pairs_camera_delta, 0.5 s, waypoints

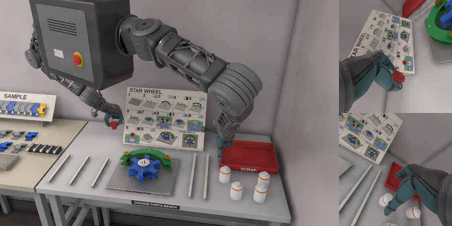R 219 162 1213, 1 88 47, 30 -45 84, 96, tips 15 -10 124, 24 103 125, 6 103 126, -10 40 66. L -277 53 1461, -12 70 71, -92 18 -34, 22, tips 15 -20 125, 15 -71 125, 6 -44 63, -10 -42 56. Base. Camera 860, 0 -88 -48

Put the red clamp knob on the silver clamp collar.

R: position x=+0 y=+0 z=+0 grip=-1 thumb thumb_x=+0 thumb_y=+0 thumb_z=+0 index index_x=+0 index_y=+0 index_z=+0 middle middle_x=+0 middle_y=+0 middle_z=+0 ring ring_x=+0 ring_y=+0 ring_z=+0 | L: position x=+86 y=+55 z=-111 rotation rx=+0.0 ry=+0.4 rz=+0.2 grip=-15 thumb thumb_x=+1 thumb_y=-16 thumb_z=-3 index index_x=+2 index_y=+15 index_z=-3 middle middle_x=+0 middle_y=-1 middle_z=-1 ring ring_x=+0 ring_y=-1 ring_z=-1 | base forward=+0 left=+0 turn_left=+0.0
